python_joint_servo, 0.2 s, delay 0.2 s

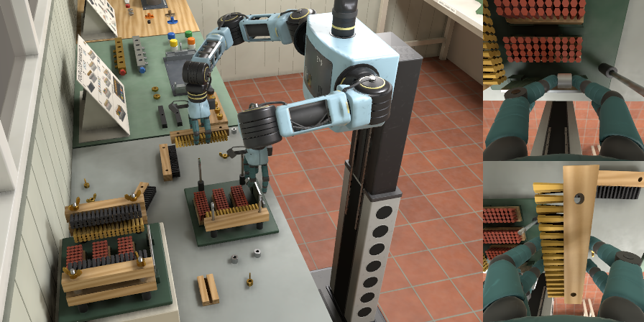R joints 70 52 -82 113 -104 88 -29, 428 -184 185, 0 0 -100, -1 -100 0, 51, tips 19 -32 130, 19 36 131, -19 36 131, -19 -32 131. L joints 86 4 -121 110 -109 63 22, 288 -29 90, 5 0 -100, -1 -100 0, 14, tips 19 17 131, 19 -14 131, -19 -51 131, -19 51 132. Torso joints 860. Base. Camera 632 1227 1115, -19 -78 -59, -97 24 -1
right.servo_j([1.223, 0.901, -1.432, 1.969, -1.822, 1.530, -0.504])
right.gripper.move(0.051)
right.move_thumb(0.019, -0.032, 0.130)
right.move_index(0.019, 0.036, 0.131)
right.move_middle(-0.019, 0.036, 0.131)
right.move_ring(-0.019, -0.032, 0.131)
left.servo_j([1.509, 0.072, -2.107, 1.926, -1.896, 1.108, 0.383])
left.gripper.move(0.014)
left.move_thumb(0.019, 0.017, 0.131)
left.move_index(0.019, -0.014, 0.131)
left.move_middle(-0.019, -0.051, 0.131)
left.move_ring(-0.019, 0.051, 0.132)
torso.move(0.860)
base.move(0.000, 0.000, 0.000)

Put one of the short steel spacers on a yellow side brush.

right.servo_j([1.224, 0.902, -1.432, 1.969, -1.821, 1.531, -0.504])
right.gripper.move(0.036)
right.move_thumb(0.019, -0.008, 0.124)
right.move_index(0.019, -0.003, 0.118)
right.move_middle(-0.019, -0.003, 0.118)
right.move_ring(-0.019, 0.003, 0.118)
left.servo_j([1.531, 0.087, -2.089, 1.952, -1.875, 1.123, 0.379])
left.gripper.move(0.000)
left.move_thumb(0.019, 0.006, 0.131)
left.move_index(0.019, -0.009, 0.130)
